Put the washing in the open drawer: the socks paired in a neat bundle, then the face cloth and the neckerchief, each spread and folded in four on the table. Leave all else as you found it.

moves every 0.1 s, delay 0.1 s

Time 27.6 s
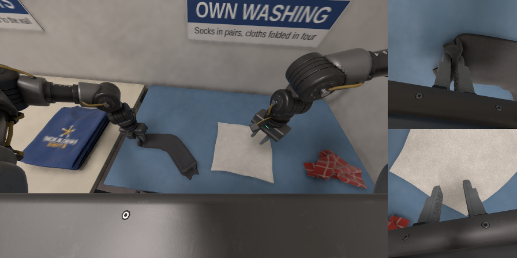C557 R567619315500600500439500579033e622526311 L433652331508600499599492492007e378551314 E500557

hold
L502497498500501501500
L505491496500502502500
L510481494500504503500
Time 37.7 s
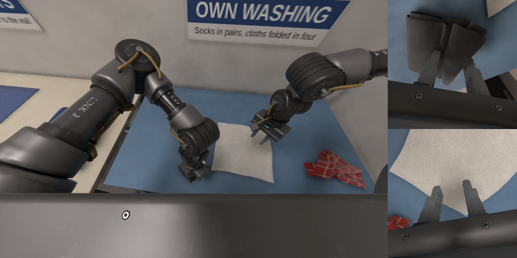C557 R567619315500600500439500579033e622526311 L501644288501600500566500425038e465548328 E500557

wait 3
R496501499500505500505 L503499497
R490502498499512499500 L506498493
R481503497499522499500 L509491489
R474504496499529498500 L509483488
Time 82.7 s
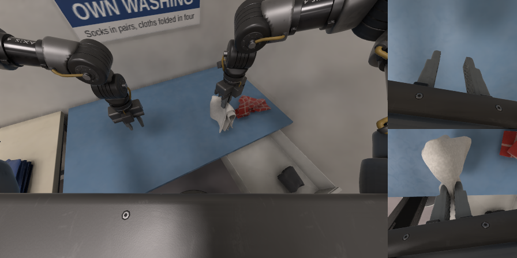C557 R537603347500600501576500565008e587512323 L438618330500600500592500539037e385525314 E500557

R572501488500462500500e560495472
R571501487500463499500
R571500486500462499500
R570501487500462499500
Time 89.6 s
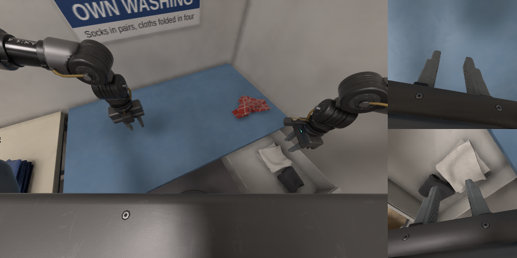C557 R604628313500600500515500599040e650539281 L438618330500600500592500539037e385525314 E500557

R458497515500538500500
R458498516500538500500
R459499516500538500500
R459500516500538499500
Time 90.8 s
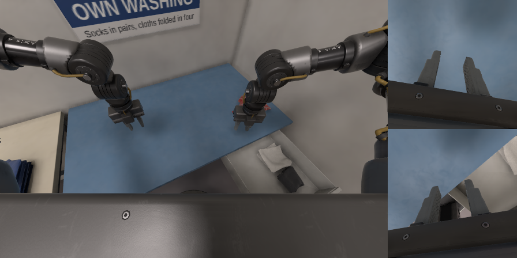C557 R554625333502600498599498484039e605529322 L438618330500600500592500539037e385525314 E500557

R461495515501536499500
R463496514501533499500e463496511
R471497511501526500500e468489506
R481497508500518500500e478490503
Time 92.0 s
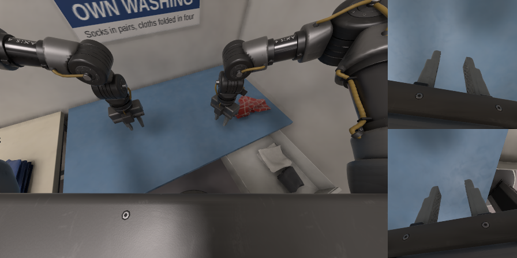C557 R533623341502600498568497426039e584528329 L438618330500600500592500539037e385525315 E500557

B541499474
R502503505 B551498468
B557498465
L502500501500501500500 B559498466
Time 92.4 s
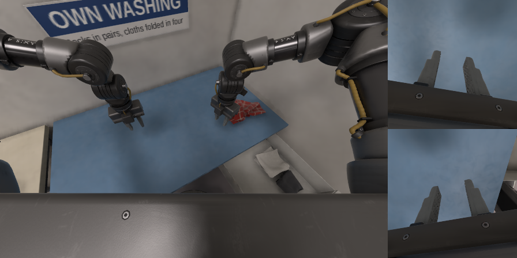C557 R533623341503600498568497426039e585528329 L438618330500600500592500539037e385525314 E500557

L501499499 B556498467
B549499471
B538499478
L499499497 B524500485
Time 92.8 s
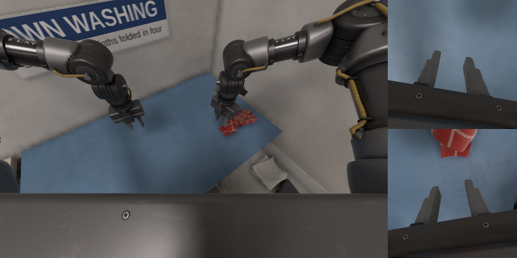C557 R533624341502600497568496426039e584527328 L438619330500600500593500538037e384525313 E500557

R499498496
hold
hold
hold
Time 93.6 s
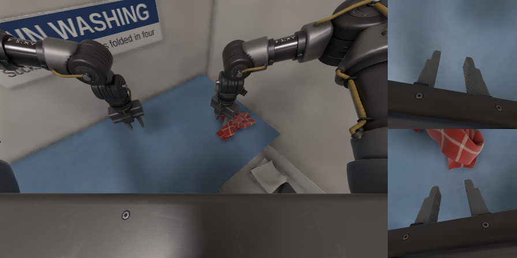C557 R533624341502600497568496426039e584527328 L438619330500600500593500538037e384525313 E500557

R500504499
R500511500
R501520500
R501524500
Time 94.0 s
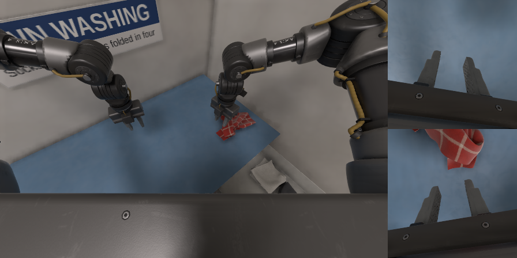C557 R533625341502600498568497426039e584529329 L438618330500600500593500538037e384525314 E500557

R501522499
R500515499
R500508499
R500503500
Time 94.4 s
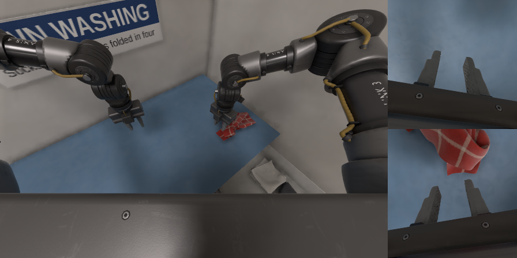C557 R533634340502600497568496426039e583535330 L438618330500600500593500538037e384525314 E500557

hold
hold
hold
R501508499500503500500
R501518499500507500500
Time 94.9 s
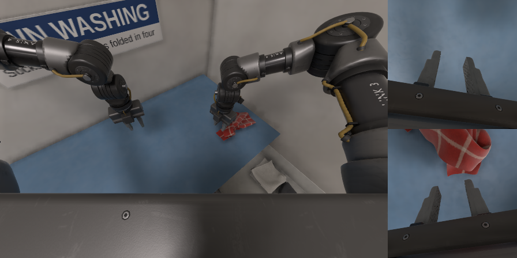C557 R533635341502600498567497426039e583536330 L438618330500600500593500538037e384525314 E500557

R503531500500510500500
R503537501500512501500
R503533500500510500500
R502523500501506500500e498515501
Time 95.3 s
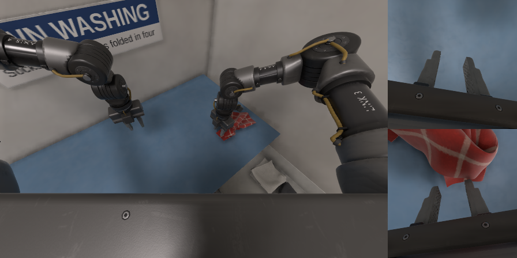C557 R534647340502600497556497417039e584545331 L438618330500600500593500538037e384525314 E500557

R501513500501502500500
R500507500
R500503500
R500501500500500500495
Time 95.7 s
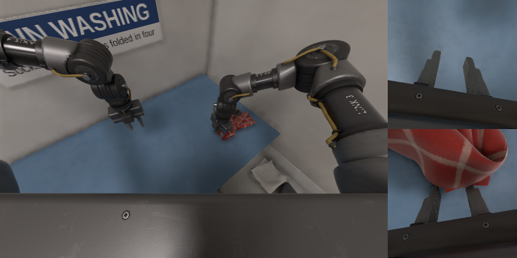C557 R534652341502600497554497416039e583549331 L438618330500600500593500538037e384525314 E500557

R501501498
R502501497500500500486
R503501496
R503501496500500500490
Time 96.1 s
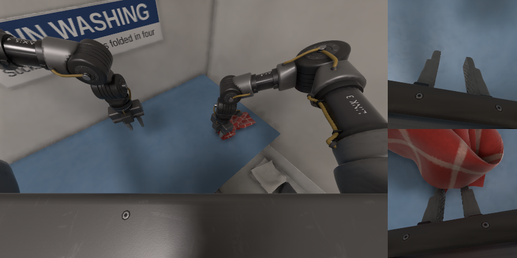C557 R535652340502600498554497416025e583549331 L438618330500600500593500538037e384525314 E500557

R503501495
R503501496500500500494
R503501496
R503501496500500500495
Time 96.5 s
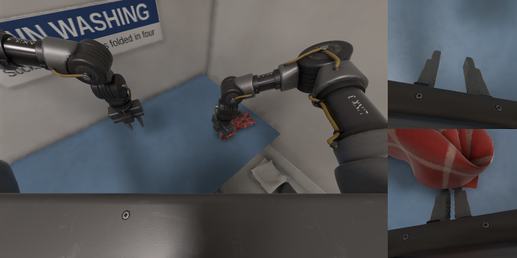C557 R536652338502600498554497416008e585549331 L438618330500600500593500538037e384525314 E500557

R503501496
R503501496
hold
hold
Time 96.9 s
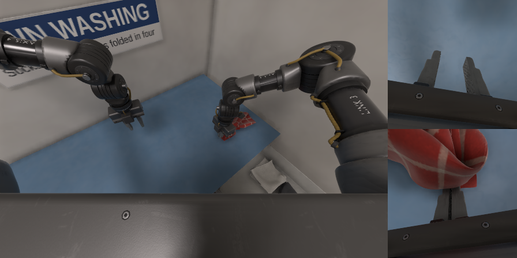C557 R537652337502600498554497416001e586549331 L438618330500600500593500538037e384525314 E500557

hold
R500497500 L505497501501504498500
R501491500 L511494503503509495500
R502482501501500501500 L518488505506516490500
R502475502 L525484507509522487500
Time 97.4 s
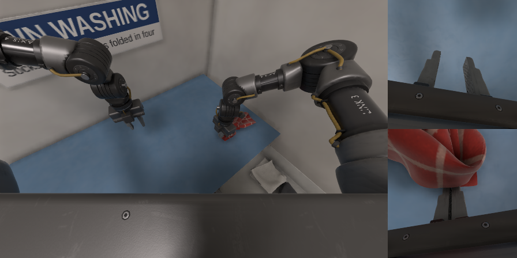C557 R537650337502600498554497416001e586548330 L440617330503600502594496533037e384525314 E500557

R502470502501500501500 L530481508512526485500
R503468502501500501500 L532481508514528485500
R505464504e509471495 L532480509516528485500
R507460507e511466493 L532480509517527486500
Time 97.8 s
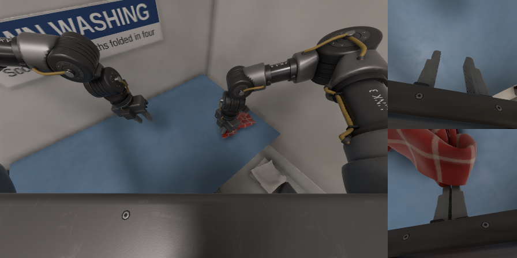C557 R538639338500600499554499416001e590540329 L451610334525596512597476497037e378526310 E500557

R510454510500500500500 L533480509519526487500
R512449511 L533481509521525487500e491513494
R513446513 L533480508523524488500e491513495
R514445513500500500500 L533480508524523489500e490517496
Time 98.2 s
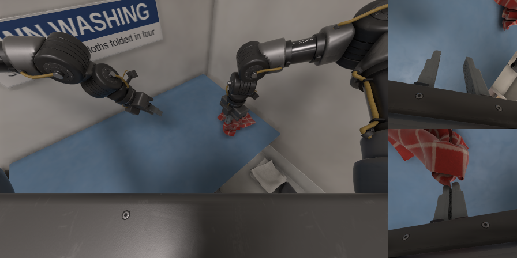C557 R541621341500600500554500416001e595526326 L464602337547585522583466455037e373530307 E500557

R513444512e507455481 L532480508526522489500e493520497
R511444511e502454480 L532481508527521490500
R509443510e500458480 L531481508527519491500
R507443509e496458478 L528482507526516492500
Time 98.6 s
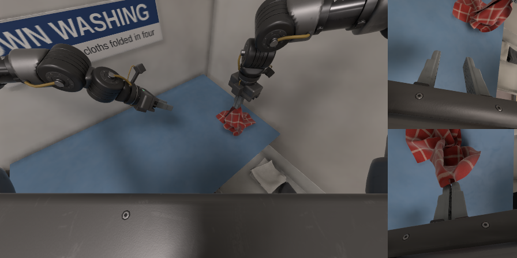C557 R546599346500600500554500416001e598510318 L477595341567567531559478422037e371537306 E500557

R506443508e492458477 L522487506521511493500
R503442507e486457475 L515491504515507495500
R493442505e478459477 L507496502507504498500
R482441505e469463480
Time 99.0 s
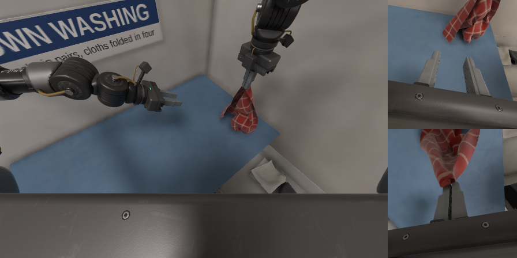C557 R549576349499600500554500416001e596493309 L486589343578551537543498410037e371544307 E500557

R471440504e457463479
R465441503e448466478 L499500500500500499500
R461441502e442470478
R463447501e441477478
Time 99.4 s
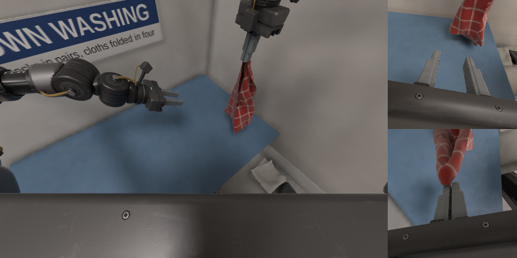C557 R539552351499600500554500416001e579478300 L487589343579550536542500409037e371545307 E500557

R471459501e449483480
R481472501e463491485
R492486501e481496492
Re493499497 L502500500
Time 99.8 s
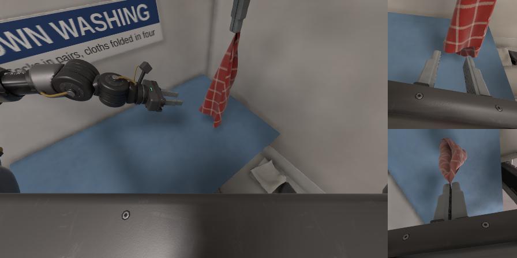C557 R527534351500600500554500416001e560471293 L487589343579549536542500409037e371545307 E500557

hold
hold
hold
B497500498
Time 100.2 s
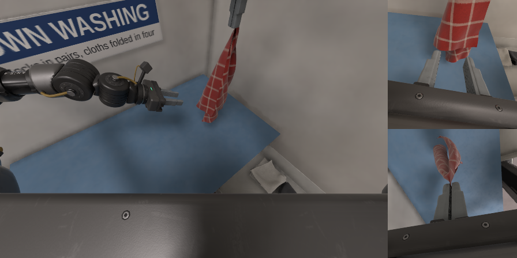C557 R526533352500600500554500416001e557470292 L487589343579550536542500409037e371545307 E500557

B488500489
B475501477
B461501467
L503497494 B450501459
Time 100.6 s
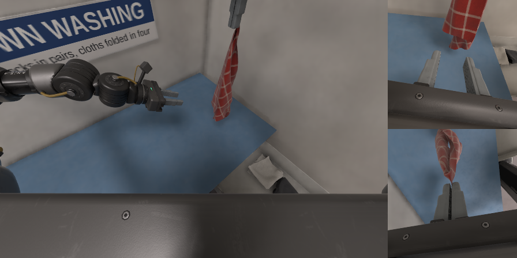C557 R526534351500600499554499416001e558470290 L487589343579550536542499409037e372545305 E500557

B442502451
R500497495 L500498497 B440503446
R500500500 B440502447
B444502450
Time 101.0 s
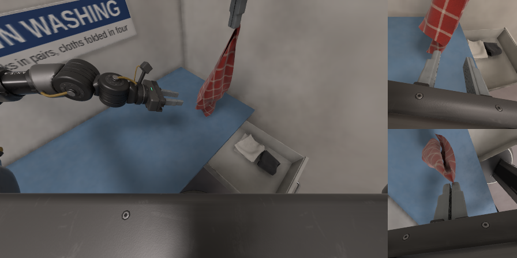C557 R526533352500600500554500416001e557470293 L487588343579550536542500409037e371545308 E500557

B452502455
B463501465
B475500479
R497501504 L498502503
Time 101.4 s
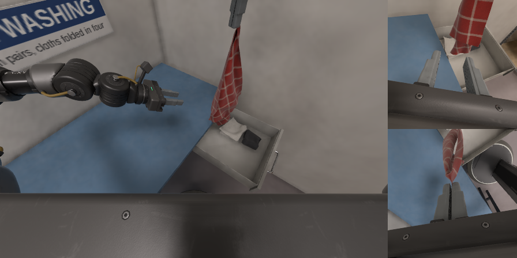C557 R527533352499600500554501416001e557470293 L487588344579550536542500409037e371545308 E500557

R496502505 B499500502
L497503504 B501500513
B501500525
B500500538
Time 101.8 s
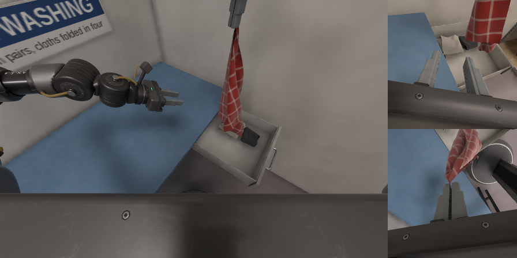C557 R526533351500600500554500416001e558470291 L487589343579550536542500409037e371545306 E500557

R498497496 B500500548
L498499499 B500500557
L498500501500499500500 B500500565
R499501502 B500500572
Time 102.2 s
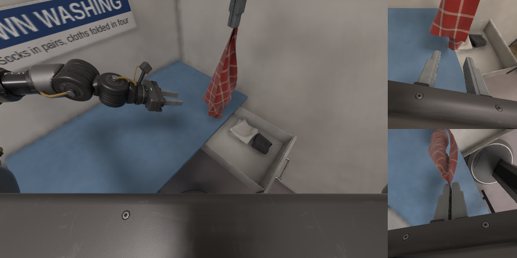C557 R526533352500600500554500416001e557470292 L487588343579550536542500409037e370545307 E500557

B500500576
L499499498 B500500577
B500500579
B500500577
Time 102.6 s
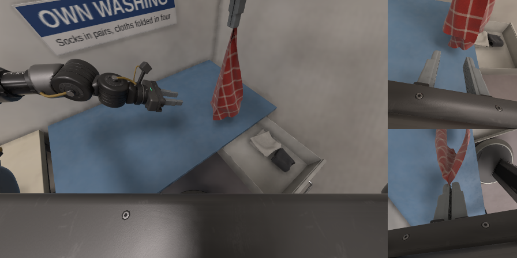C557 R526533352500600500554500416001e557470292 L487589343579550537543500410037e370545306 E500557

B500500574
B500500568
B499500562
B499500555
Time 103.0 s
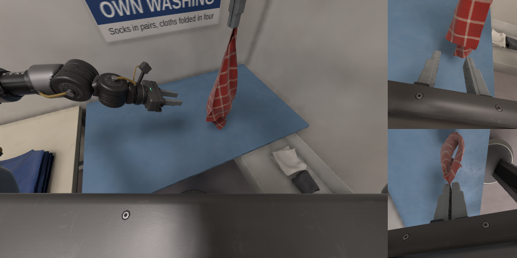C557 R526533352500600500554500416001e557470292 L487589343579550537543500410037e371545306 E500557

B500500546
L502500500 B500500536
R502501501 B500500523
R503500500 B500500512
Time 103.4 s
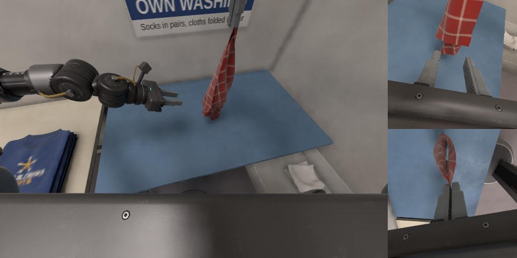C557 R526533352500600500554500416001e557470292 L487589343579549537543500409037e371545307 E500557

R503500499 L502500500
hold
L501499500500501500500
hold
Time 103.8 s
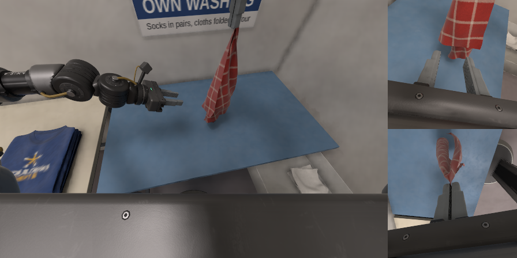C557 R526533351500600500553500416001e557470292 L487589343579550537543500409037e371545307 E500557

hold
hold
hold
hold
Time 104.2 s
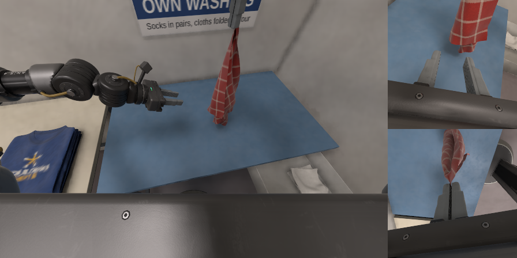C557 R526533351500600500554500416001e558470292 L487588343579550536542500409037e371545307 E500557

hold
hold
hold
hold
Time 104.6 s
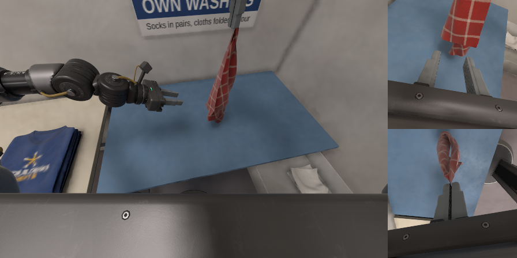C557 R526533351500600500553500416001e557470292 L487588343579550536542500409037e371545307 E500557

hold
hold
hold
hold
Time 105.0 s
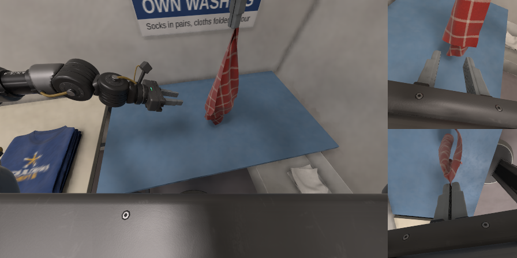C557 R526533351500600500553500416001e557470292 L487588343579550536542500409037e371545307 E500557

hold
hold
hold
hold
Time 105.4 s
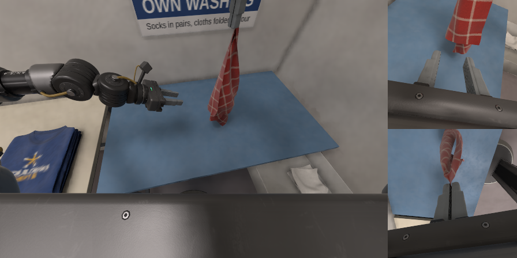C557 R526533351500600500553500416001e557470292 L487588343579550536542500409037e371545307 E500557

hold
hold
hold
hold
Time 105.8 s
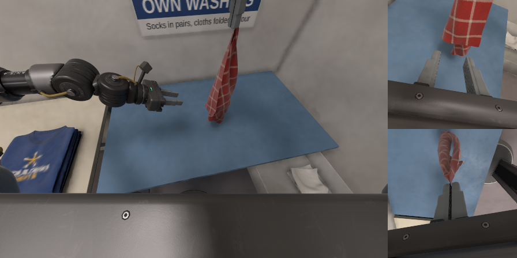C557 R526533351500600500553500416001e557470292 L487588343579550536542500409037e371545307 E500557

hold
hold
hold
hold
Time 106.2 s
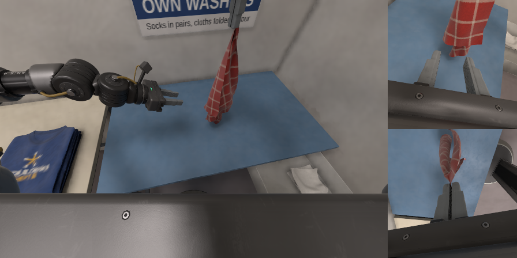C557 R526533351500600500553500416001e557470292 L487588343579550536542500409037e371545307 E500557

hold
hold
hold
hold
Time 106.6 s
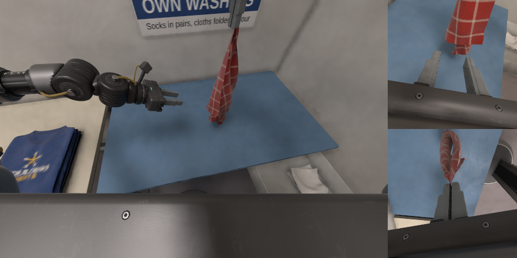C557 R526533351500600500553500416001e557470292 L487588343579550536542500409037e371545307 E500557

hold
hold
hold
hold
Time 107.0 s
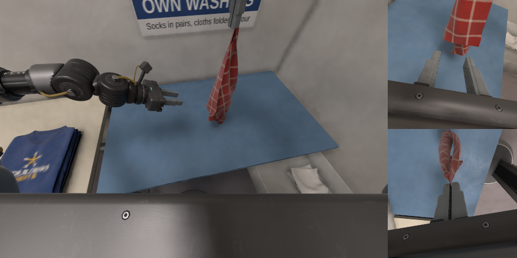C557 R526533351500600500553500416001e557470292 L487588343579550536542500409037e371545307 E500557

hold
hold
hold
hold
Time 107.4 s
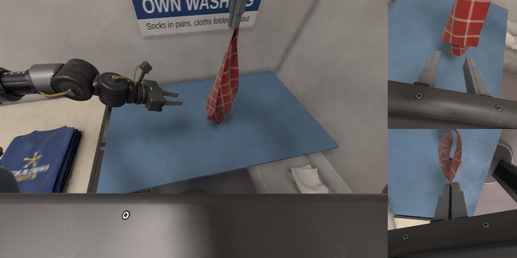C557 R526533351500600500553500416001e557470292 L487588343579550536542500409037e371545307 E500557

hold
hold
hold
hold
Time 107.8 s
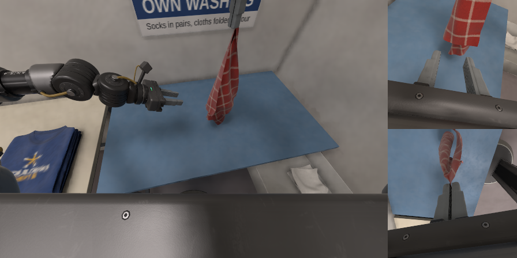C557 R526533351500600500553500416001e557470292 L487588343579550536542500409037e371545307 E500557

hold
hold
hold
hold
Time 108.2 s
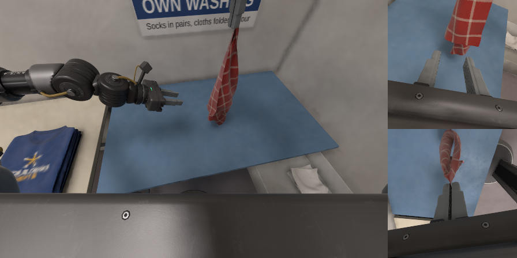C557 R526533351500600500553500416001e557470292 L487588343579550536542500409037e371545307 E500557

hold
hold
hold
hold
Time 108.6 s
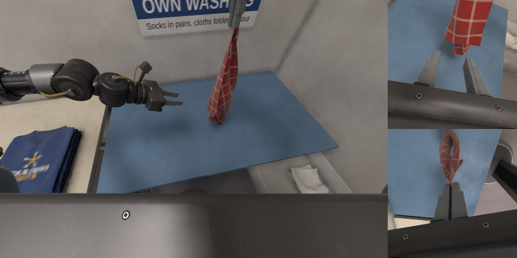C557 R526533351500600500553500416001e557470292 L487588343579550536542500409037e371545307 E500557

hold
hold
hold
hold
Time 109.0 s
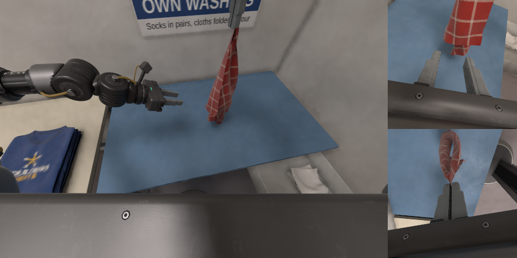C557 R526533351500600500554500416001e557470292 L487588343579550536542500409037e371545307 E500557

hold
R500500500500501500500
R500500500500505500500
R500500500500510500500
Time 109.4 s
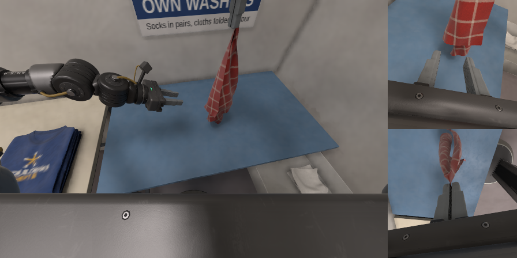C557 R526533352500600500553500415001e557470292 L487588343579550536542500409037e371545307 E500557

R500499500500519500500
R500500500500528500500e500501501
R500500500500533500500
R501500499500535500500e500499499
